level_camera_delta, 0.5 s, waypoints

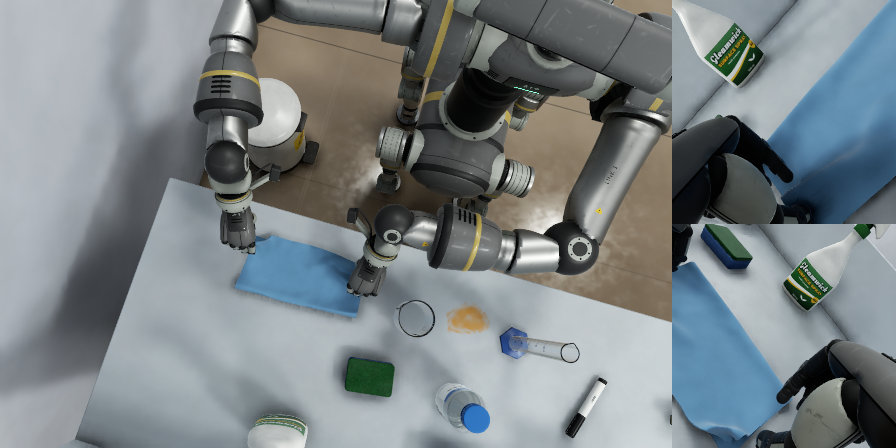R -164 974 141, 0 100 -5, 6 -5 -100, 16, tips 13 19 104, 13 59 105, 5 37 62, -9 34 56, -18 32 50. L 48 1039 61, -3 100 -5, 44 6 89, 13, tips 13 -21 105, 13 -56 106, 6 -37 62, -8 -34 56, -18 -33 50. Camera 1059, 0 99 17, 100 0 0

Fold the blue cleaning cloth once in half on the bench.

R500500500500500500499i500500500m500500500r500500500l500500500 L502501503502500499488t500492500i501507500m500500500r500500500l500500500
